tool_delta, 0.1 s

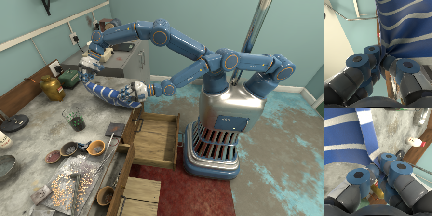R -403 430 677, -42 73 -54, -45 -68 -58, 0, tips 0 -4 116, 17 9 120, -18 7 119. L -182 443 560, -98 7 -18, 7 100 1, 0, tips 0 12 115, 17 -1 116, -17 -2 117. Camera 1342, 0 69 73, 100 -1 0

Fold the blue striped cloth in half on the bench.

R503503527500500500500t500509495i498494497m503496498 L484517515500498500500t500495497i498504498m502506496
